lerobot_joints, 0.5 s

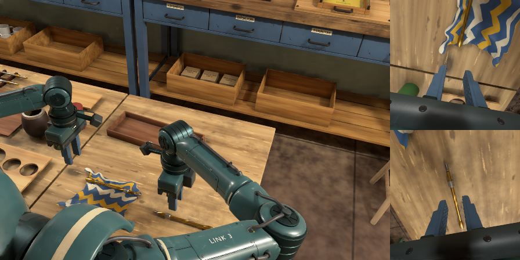R joints 68 45 -78 105 75 -91 -32, 441 -188 71, 0 0 -100, 100 1 0, 26. L joints 64 30 -68 95 68 -100 -31, 475 127 87, 0 0 -100, -100 0 0, 30. Torso joints 387. Base. Camera -148 -415 816, 74 23 -63, 33 -94 4
{"right_j1.pos": 68.4, "right_j2.pos": 45.0, "right_j3.pos": -77.7, "right_j4.pos": 105.5, "right_j5.pos": 74.6, "right_j6.pos": -90.8, "right_j7.pos": -31.7, "right_grip.pos": 24, "left_j1.pos": 64.5, "left_j2.pos": 30.4, "left_j3.pos": -67.5, "left_j4.pos": 95.0, "left_j5.pos": 68.4, "left_j6.pos": -100.1, "left_j7.pos": -31.4, "left_grip.pos": 27, "t1.pos": 386.7, "forward.pos": 0.0, "left.pos": 0.0, "turn_left.pos": 0.0}

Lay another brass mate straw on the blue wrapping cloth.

{"right_j1.pos": 67.9, "right_j2.pos": 48.4, "right_j3.pos": -79.7, "right_j4.pos": 105.6, "right_j5.pos": 74.3, "right_j6.pos": -87.8, "right_j7.pos": -34.2, "right_grip.pos": 25, "left_j1.pos": 64.5, "left_j2.pos": 30.4, "left_j3.pos": -67.5, "left_j4.pos": 95.0, "left_j5.pos": 68.4, "left_j6.pos": -100.1, "left_j7.pos": -31.4, "left_grip.pos": 27, "t1.pos": 386.8, "forward.pos": 0.0, "left.pos": 0.1, "turn_left.pos": 0.0}
